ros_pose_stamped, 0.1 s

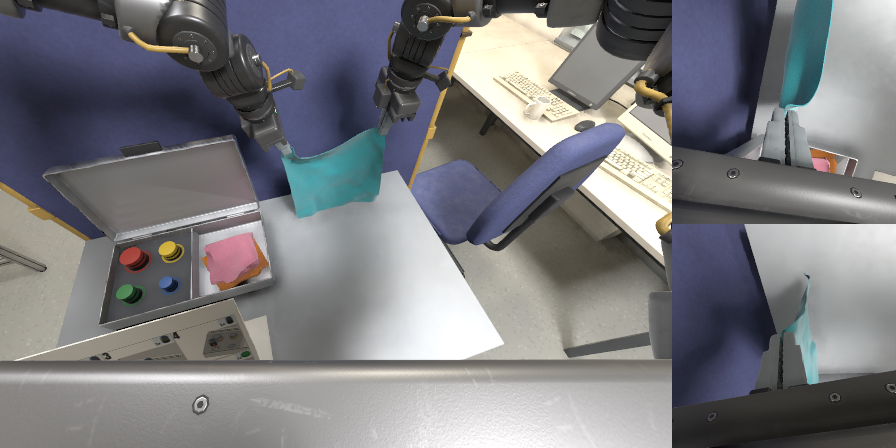R 655 -115 291, 18 13 -98, -94 -28 -21, 2. L 585 114 291, 27 -20 -94, -93 -29 -21, 2. Base. Head 0 56. Camera 121 0 673, 56 0 -83, 0 -100 0
right_pose: {position: {x: 0.6552, y: -0.1152, z: 0.2912}, orientation: {x: -0.800, y: 0.590, z: -0.034, w: 0.104}}
right_gripper: {position: 0.0019}
left_pose: {position: {x: 0.5845, y: 0.1141, z: 0.2912}, orientation: {x: -0.784, y: 0.597, z: -0.171, w: 0.004}}
left_gripper: {position: 0.0019}
base: {forward: 0.0000, left: 0.0000, turn_left: 0.000}
head: {pan: -0.002, tilt: 0.981}

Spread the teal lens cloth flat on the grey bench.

right_pose: {position: {x: 0.6552, y: -0.1152, z: 0.2913}, orientation: {x: -0.800, y: 0.589, z: -0.033, w: 0.105}}
right_gripper: {position: 0.0009}
left_pose: {position: {x: 0.5845, y: 0.1142, z: 0.2912}, orientation: {x: -0.783, y: 0.598, z: -0.172, w: 0.004}}
left_gripper: {position: 0.0000}
